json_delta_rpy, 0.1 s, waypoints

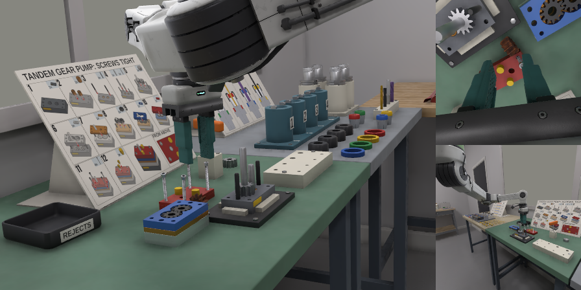R 742 -217 949, 0 0 -100, 71 70 -1, 36. Base. Camera 612 724 1169, 10 -97 -21, -99 -8 -6

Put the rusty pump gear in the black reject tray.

{"arm": {"position": {"x": -1.1, "y": -0.9, "z": -13.1}, "rotation": {"roll": 0.1, "pitch": -0.1, "yaw": 28.3}}, "base": {"forward": -0.3, "left": 0.1, "turn_left": 0.0}}
